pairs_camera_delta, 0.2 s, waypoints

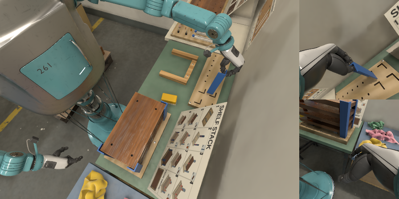R -373 262 740, 17 -5 98, 87 47 -13, 49, tips 15 4 124, 15 92 126, 6 43 72. L 345 -121 685, 7 45 89, -89 -37 25, 1, tips 15 -38 124, 21 -54 125, 4 -54 126. Base. Camera 808, -6 -45 -89

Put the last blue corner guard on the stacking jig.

R: position x=+0 y=+1 z=+0 rotation rx=-0.1 ry=-0.2 rz=+0.1 grip=+1 thumb thumb_x=+0 thumb_y=+0 thumb_z=+0 index index_x=+0 index_y=+0 index_z=+0 middle middle_x=+0 middle_y=+0 middle_z=+0 | L: position x=+0 y=+0 z=+0 rotation rx=+0.0 ry=-0.1 rz=+0.1 grip=-1 thumb thumb_x=+0 thumb_y=-9 thumb_z=-3 index index_x=-1 index_y=+6 index_z=-2 middle middle_x=+0 middle_y=+4 middle_z=-2 | base forward=+0 left=+0 turn_left=+0.0
